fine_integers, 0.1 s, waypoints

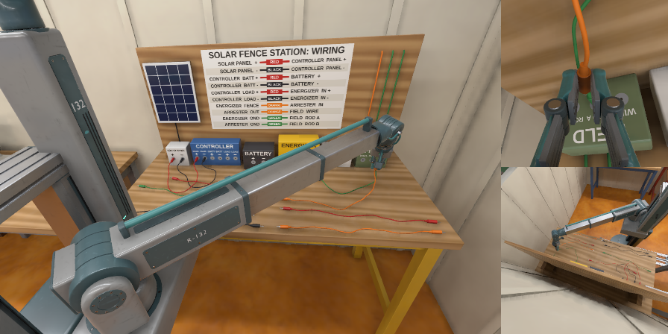R 799 662 87, 12 35 -93, -95 32 0, 11. Base. Camera 401 -263 673, -13 83 -54, 99 12 -5
79944,66196,8676,-16424,22835,3164,1132,0,0,0

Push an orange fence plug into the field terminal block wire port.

78238,72034,6676,-19757,20396,3837,0,0,0,0
